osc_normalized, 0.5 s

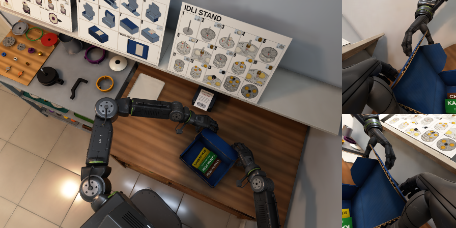R 595 -81 1004, 7 41 -91, 57 73 37, 73, tips 12 -5 104, 17 81 106, 3 81 105, -11 81 102, -23 81 89. L 587 82 1005, 10 -40 -91, -62 69 -37, 73, tips 11 5 104, 17 -80 106, 4 -81 105, -11 -81 103, -23 -81 89. Base. Camera 223 -40 2122, 25 26 -93, 71 -71 0

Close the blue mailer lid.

[-0.001, 0.003, -0.001, 0.000, 0.000, 0.000, -0.40, 0.005, 0.016, 0.001, 0.000, 0.000, 0.000, 0.000, 0.000, 0.000, 0.000, 0.000, 0.000, 0.000, 0.000, 0.000, 0.001, -0.003, -0.001, 0.000, 0.000, 0.000, -0.42, 0.012, -0.017, 0.003, 0.000, 0.000, 0.000, 0.000, 0.000, 0.000, 0.000, 0.000, 0.000, 0.000, 0.000, 0.000, 0.000, 0.000, 0.000]
